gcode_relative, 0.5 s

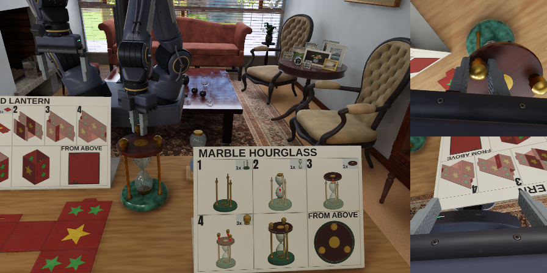R 349 -94 348, 0 0 -100, 0 -100 0, 110. L 423 136 213, 0 0 -100, 53 85 0, 24. Base. Camera 1221 333 615, -89 0 -46, -2 100 3

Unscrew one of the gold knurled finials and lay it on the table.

T1 G91 G1 X-0.4 Y-0.3 Z0.1 A0.0 B-0.1 C0.0 S110.0
T2 G91 G1 X-0.9 Y0.0 Z0.1 A0.0 B0.0 C0.0 S36.5
